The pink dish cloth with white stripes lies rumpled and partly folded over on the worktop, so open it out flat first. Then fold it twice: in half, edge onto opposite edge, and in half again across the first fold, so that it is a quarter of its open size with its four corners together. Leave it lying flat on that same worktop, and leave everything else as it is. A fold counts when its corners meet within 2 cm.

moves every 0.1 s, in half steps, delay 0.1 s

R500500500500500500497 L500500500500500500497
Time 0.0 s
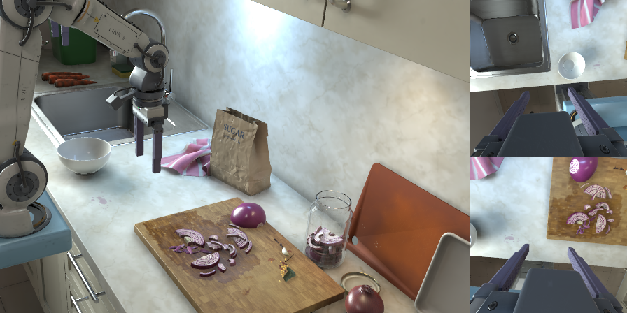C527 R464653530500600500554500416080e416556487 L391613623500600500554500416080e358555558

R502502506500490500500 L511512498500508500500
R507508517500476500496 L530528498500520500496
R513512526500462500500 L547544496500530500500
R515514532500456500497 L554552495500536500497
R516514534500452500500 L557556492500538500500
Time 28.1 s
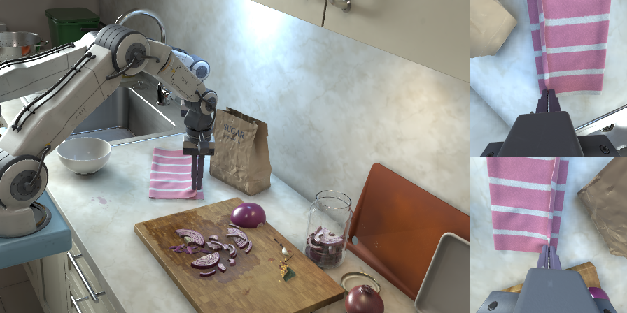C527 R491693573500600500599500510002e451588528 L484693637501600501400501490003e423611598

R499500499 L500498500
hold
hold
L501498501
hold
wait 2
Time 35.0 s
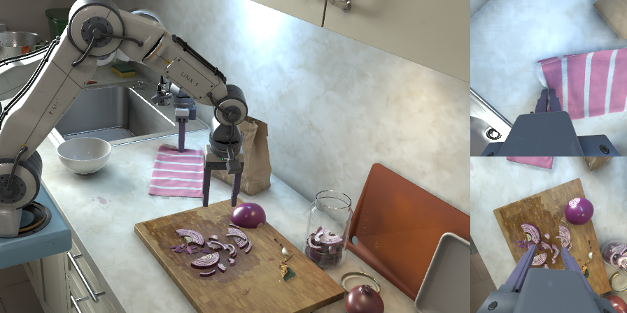C527 R507668514498599514599500514051e447566489 L475698638500600494503494400005e420608602

L501456483511500501500
L503448476
L502446472
L501458477
hold
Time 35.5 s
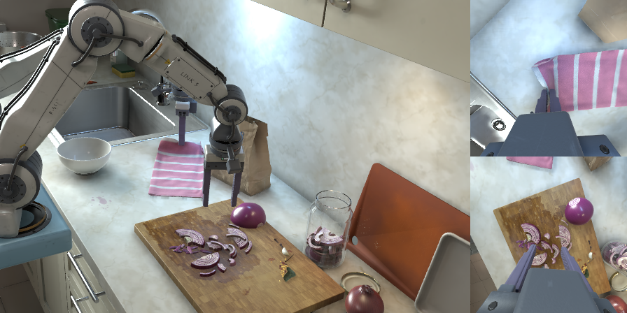C527 R507667514498599514599500514051e447566489 L476689634500600500503500400005e418600597

L500492494
hold
hold
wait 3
L502472475510494499500
L503444446518488500500
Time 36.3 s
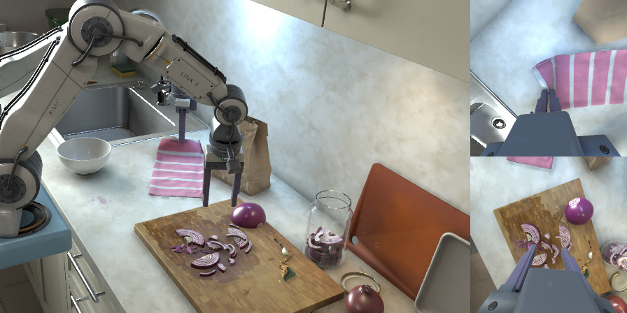C527 R507668514498599514599500514051e447566489 L476687632500600501503501400005e418597595

L506426417527488500500
L507430403531488502500
L508448391535492504500
L509464383537496502500
L507492379538498504500
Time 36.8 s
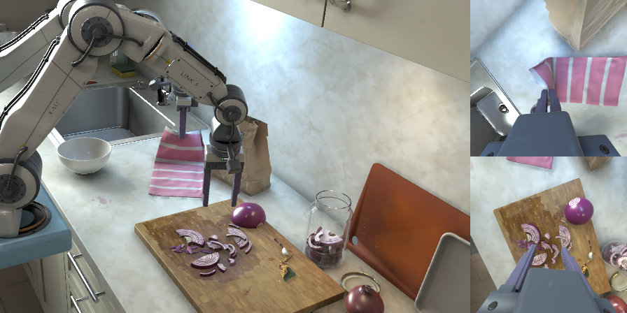C527 R507667514498599514599500514051e447566489 L477675615498598520510520403004e415584581

L509516377538500504500
L507536379537500502500
L507550381537500502500
L507558390531500502500
L508562400525500502500
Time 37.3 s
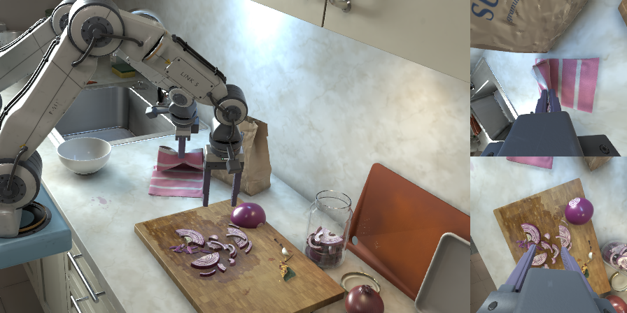C527 R507667514498599514599500514051e447566489 L479680591496589545509545411004e419583561

L507566411520500501500
L505564424516500500500
L503548449510500499500
hold
L501510492
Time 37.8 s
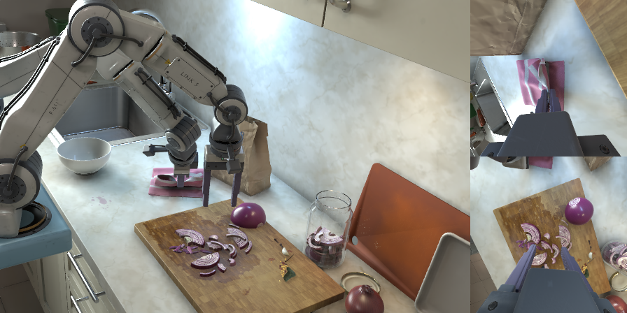C527 R507667514498599514599500514051e447566489 L480692575495583556509556417004e426592548

hold
hold
hold
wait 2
L500506500510500502500
L500512497518500503500
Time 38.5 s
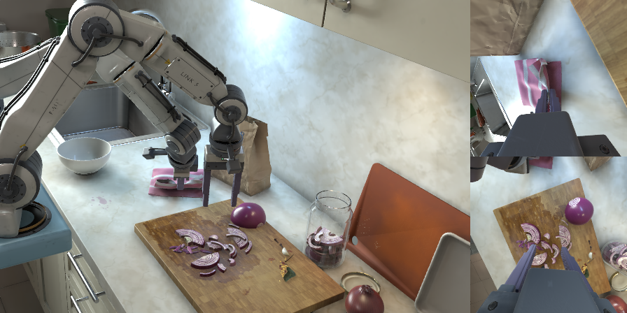C527 R507667514498599514599500514051e447566489 L480692575496583556509556417004e426593547

L502518496527502503500
L502518496527502503500
L500514497520502501500
hold
hold
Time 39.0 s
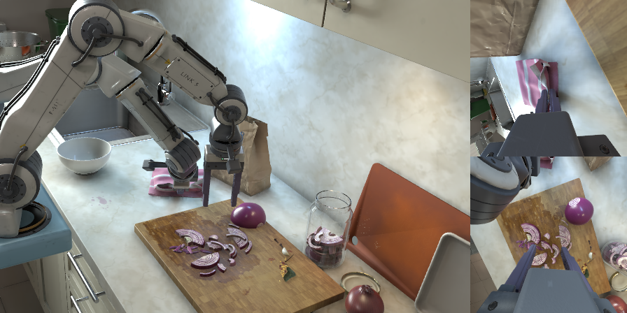C527 R507667514498599514599500514051e447566489 L480696574494574567508568427004e430601542

L500500500
hold
hold
L500498500497500500500
L500496500492500499512
hold
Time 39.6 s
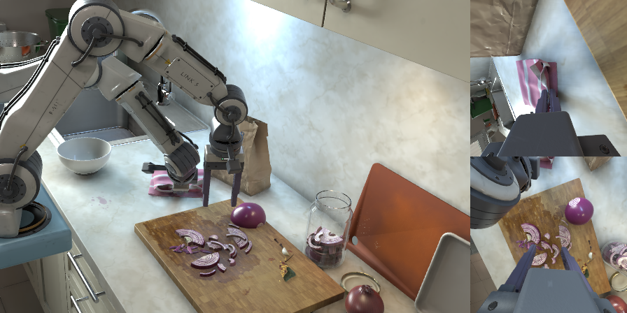C527 R507667514498599514599500514051e447566489 L480696574495573568507568427005e430601542

hold
hold
L499500499
L501492492494500500500
L501482483486500499507
L501468477475500498500
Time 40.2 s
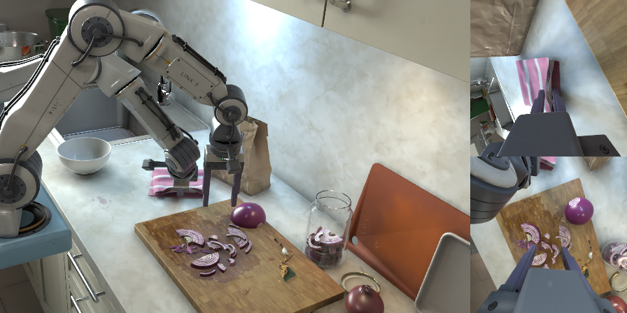C527 R507668514498599514599500514051e447566489 L480695574495576565507565425016e429599543

L501458477465500496505
L505456482458498497500
L509460489455500497500
L513468499452500497500
L517474507454500496503
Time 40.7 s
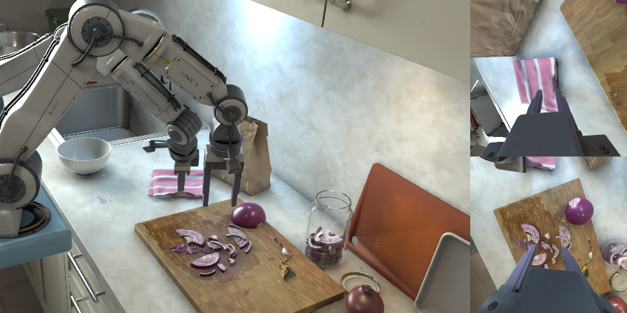C527 R507667514498599514599500514051e447566489 L481688570496589546509546412025e424589548

L519476510454500496500
L519478510454500496500
L519476510454500496500
L518478511455500497500
L514484509468500497500
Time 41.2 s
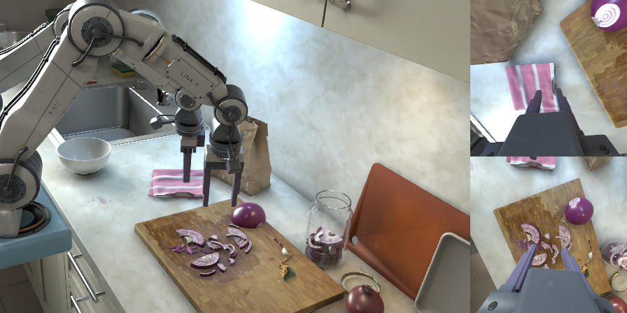C527 R507667514498599514599500514051e447566489 L484683571499599515510515402028e421585559

L508492506482500497503
hold
hold
L500500500
hold
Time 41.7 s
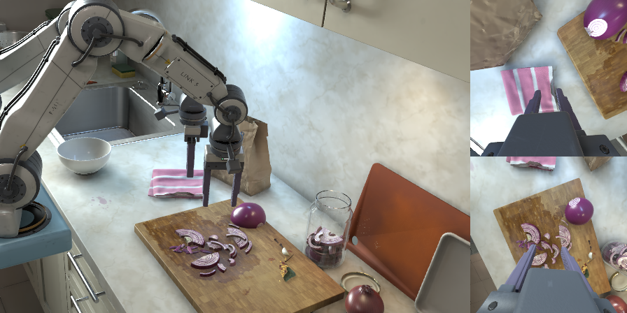C527 R507667514498599514599500514051e447566489 L486681572500600500510500400031e421585564

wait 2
L523520501500500500490
L546542504500500500483
L559558506
L556562506
L539556505
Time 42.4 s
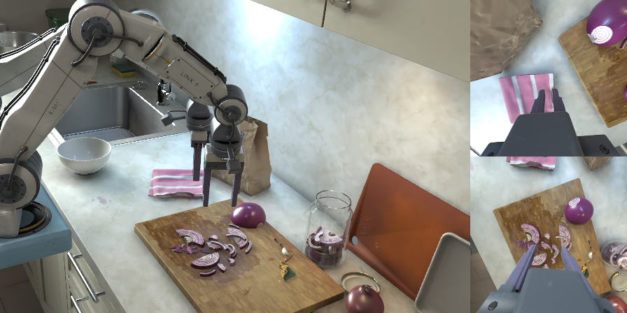C527 R507668514498599514599500514051e447566489 L492686573500600500510500400014e426592565

L520550504
L503536503
L491524505
L486516505
L484512506
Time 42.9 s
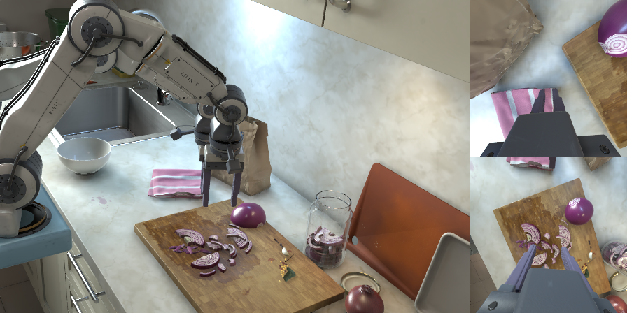C527 R507667514498599514599500514051e447566489 L496695574500600500510500400014e430600566

L488510505
L490510504
L494508502
L496502501
L497484500
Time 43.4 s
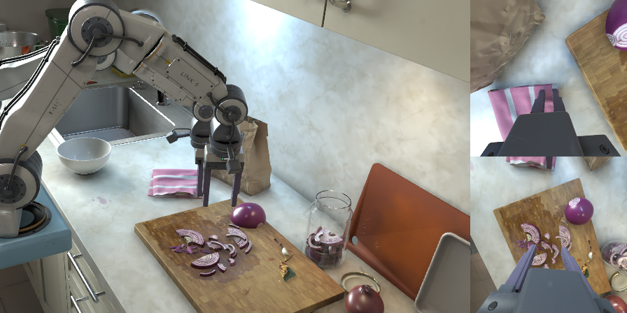C527 R507667514498599514599500514051e447566489 L494698575500600500510500400014e430599566

L494466500500500500508
L483446502
L466434504500500500508
L454426506
L451428506
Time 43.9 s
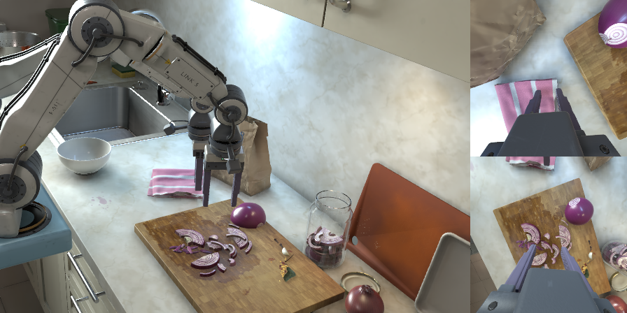C527 R507667514498599514599500514051e447566489 L490689575500600500510500400030e424590566

L464448505
L479470503
hold
hold
hold
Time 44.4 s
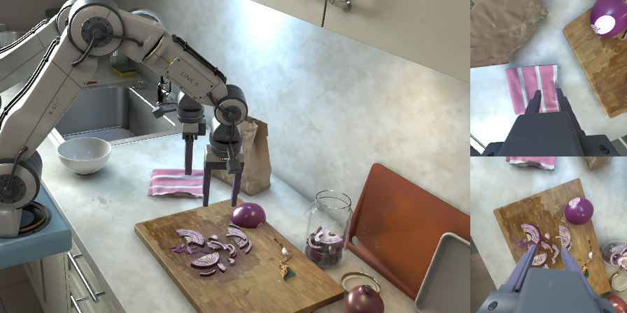C527 R507667514498599514599500514051e447566489 L485681576500600500510500400030e420584566

hold
L495520488513498502500
L489540475527496503500
L484556466537496505500
L484558466538496504500
L487552477531496502500
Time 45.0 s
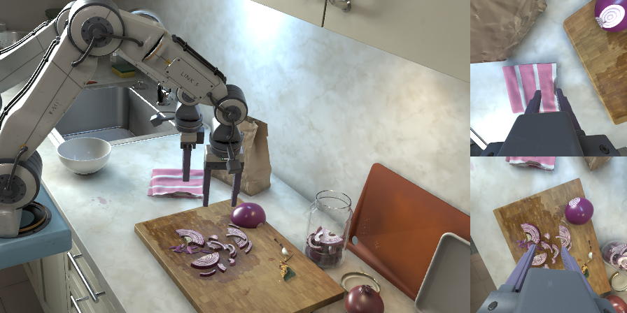C527 R507667514498599514599500514051e447566489 L483687572498599514511514402030e422586559

L491546487520498501500
L496540498511498501500
L497534503
L498524504
hold
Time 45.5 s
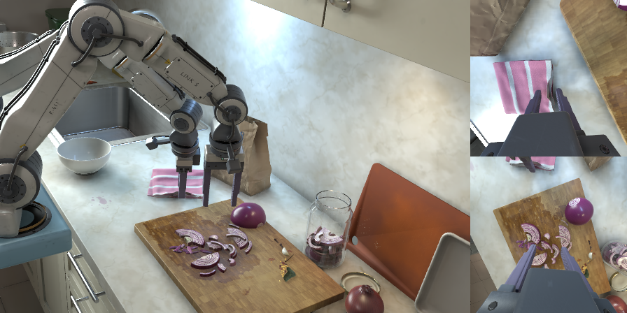C527 R507667514498599514599500514051e447566489 L481695570497597526513526404030e425590555

hold
L500500500500500500484
L500500500
hold
hold
